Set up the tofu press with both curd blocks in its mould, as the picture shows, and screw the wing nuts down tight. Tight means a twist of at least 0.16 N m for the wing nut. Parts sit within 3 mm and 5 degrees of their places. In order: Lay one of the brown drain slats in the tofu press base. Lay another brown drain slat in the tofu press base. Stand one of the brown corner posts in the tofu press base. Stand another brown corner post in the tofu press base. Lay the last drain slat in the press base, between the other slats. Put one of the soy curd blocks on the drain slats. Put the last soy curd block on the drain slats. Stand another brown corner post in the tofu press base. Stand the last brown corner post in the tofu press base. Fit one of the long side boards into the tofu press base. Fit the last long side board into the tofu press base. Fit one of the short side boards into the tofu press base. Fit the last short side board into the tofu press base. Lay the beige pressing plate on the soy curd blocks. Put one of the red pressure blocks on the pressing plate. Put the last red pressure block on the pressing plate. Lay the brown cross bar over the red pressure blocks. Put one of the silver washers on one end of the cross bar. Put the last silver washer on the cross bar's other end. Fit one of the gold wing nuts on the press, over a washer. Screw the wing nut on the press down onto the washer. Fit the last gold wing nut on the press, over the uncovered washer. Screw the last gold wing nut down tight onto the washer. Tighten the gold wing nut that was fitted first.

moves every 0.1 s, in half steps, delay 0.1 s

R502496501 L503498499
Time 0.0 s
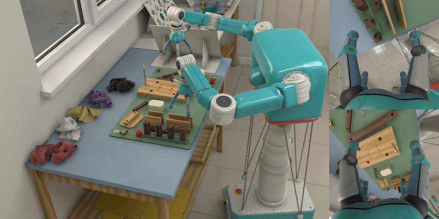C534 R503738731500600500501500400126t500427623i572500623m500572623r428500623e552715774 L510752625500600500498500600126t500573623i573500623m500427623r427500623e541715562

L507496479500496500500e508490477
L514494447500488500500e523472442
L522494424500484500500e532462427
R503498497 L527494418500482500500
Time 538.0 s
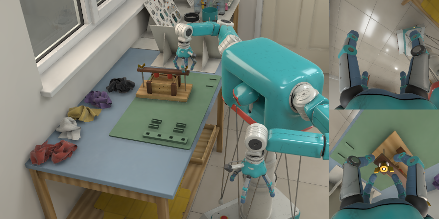C534 R511758724500600500400500503058t500464623i536500623m500536623r464500623e568724765 L558750495500600500416500555126t500573623i573500623m500427623r427500623e629699482

R502498501500390500500
R500498500500392500500
R500498500500392500500
R500496500500390500500
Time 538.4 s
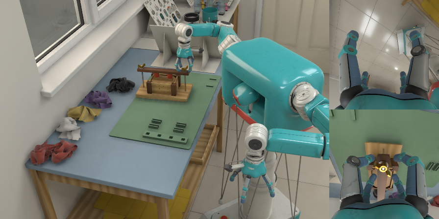C534 R511758724500600500430500429058t500464623i536500623m500536623r464500623e567726765 L558750495500600500416500555126t500573623i573500623m500427623r427500623e629699482

R502496501500390500500
R501496503500390500500
R499496502500390500500
R500496500502390501500e499490502
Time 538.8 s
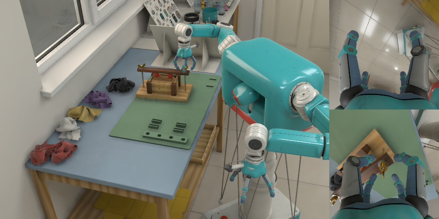C534 R511758724500600499505499400058t500464623i536500623m500536623r464500623e567728765 L558750495500600500416500555126t500573623i573500623m500427623r427500623e629699482

R501496498502390501500e506470507
R503496499500390500500
R502496501500390500500
R500496500500390500500e500504500
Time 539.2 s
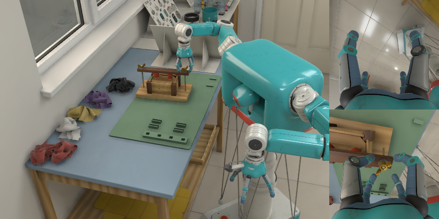C534 R512758724500600500577500436058t500464623i536500623m500536623r464500623e567725765 L558750495500600500416500555126t500573623i573500623m500427623r427500623e629700482

R500498500500398500500
R500496500500436500500
hold
hold
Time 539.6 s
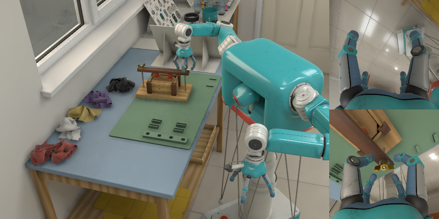C534 R511758724500600500598500480058t500464623i536500623m500536623r464500623e567725765 L558750495500600500416500555126t500573623i573500623m500427623r427500623e629700482

R502498501500500500500
hold
Rt500504500i496500500m500496500r505500500
R499498502t500512500i489500500m500488500r513500500
Rt500512500i488500500m500488500
Rt500511500i488500500m500488500r511500500
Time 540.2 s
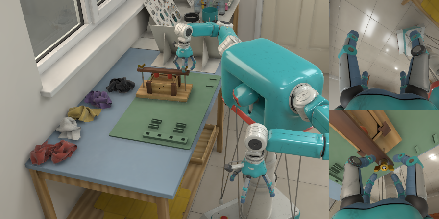C534 R511758724500600500598500480045t500472623i530500623m500530623r471500624e567725765 L558750495500600500416500555126t500573623i573500623m500427623r427500623e629700482

Ri495500500m500494500
Ri495500500m500495500
Rt500504499i495500499m500494498r507500498
Rt500501500i498500500m500498500r501500500
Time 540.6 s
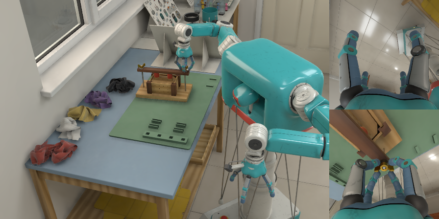C534 R511758724500600500598500480028t500480623i522500623m500521623r479500624e567725765 L558750495500600500416500555126t500573623i573500623m500427623r427500623e629700482

R502498501500508500500
R502498501500546500500t500499500r498500500
R500498500500586500500t500499500
R500498500500606500500
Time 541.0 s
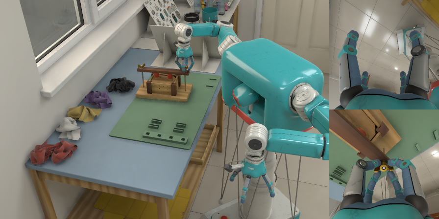C534 R512758724500600500590500457026t500480623i520500623m500520623r480500623e567725765 L558750495500600500416500555126t500573623i573500623m500427623r427500623e629700482

R500498500500610500500
R500496500500610500500
R500496500500610500500
R500498500500610500500e506488502
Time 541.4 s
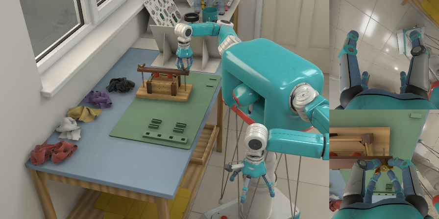C534 R511758724500600500531500405027t500480623i521500623m500520623r480500623e567724765 L558750495500600500416500555126t500573623i573500623m500427623r427500623e629700482

R500498500500610500500
R501496498500608500500
R501496498500610500500r500500501
R500498500500610500500i499500500
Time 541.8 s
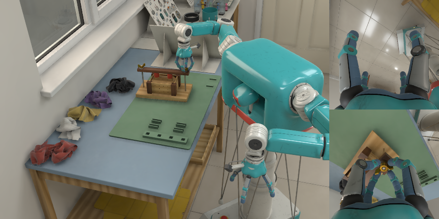C534 R511758724500600500451500413027t500480623i520500623m500520623r480500623e568722766 L558750495500600500416500555126t500573623i573500623m500427623r427500623e629700482

R500498500500610500500
R502498501500610500500
R501498503500610500500
R501496503500610500500r501500499e503486499
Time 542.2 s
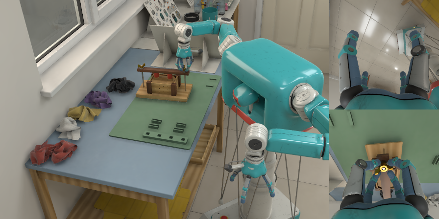C534 R511758724500600500403500477027t500480623i520500623m500520623r479500624e569721766 L558750495500600500416500555126t500573623i573500623m500427623r427500623e629700482

R502496501500610500500 Le500498500
R502498501500610500500e504488502
R503496499500610500500e500506500
R503496499500610500500e496520498
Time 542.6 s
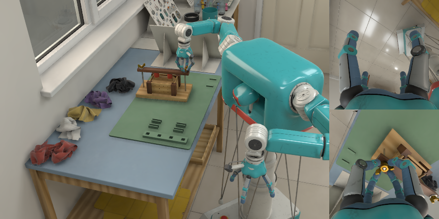C534 R511758724500600500417500556027t500480623i520500623m500520623r480500623e569719766 L558751495500600500416500555126t500573623i573500623m500427623r427500623e629700482

R502498501500610500500
R502498501500610500500
R500496500500610500500
R500496500500610500500
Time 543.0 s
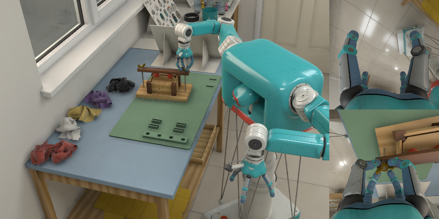C534 R511758724500600500485500599027t500480623i520500623m500520623r480500623e569720766 L558750495500600500416500555126t500573623i573500623m500427623r427500623e629700482

R500496500500602500500
R500496500500564500500
hold
hold
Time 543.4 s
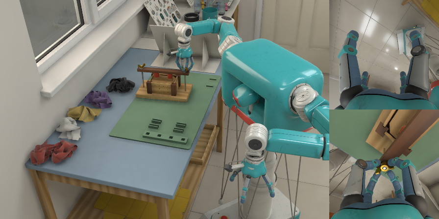C534 R511758724501600500543500590027t500480623i520500623m500520623r480500623e569719766 L558750495500600500416500555126t500573623i573500623m500427623r427500623e629700482

hold
Rt500492500i509500499m500508500r491500500
R502498501t500484500i518500499m500516500r482500500
Rt500486500i520500499r482500500
Ri511500500r490500500
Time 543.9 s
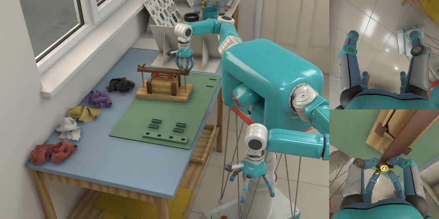C534 R511758724501600500543500590046t500469623i530500623m500529624r470500623e569719766 L558750495500600500416500555126t500573623i573500623m500427623r427500623e629700482

Ri503500501r497500500
Ri498500501r501500500
hold
hold
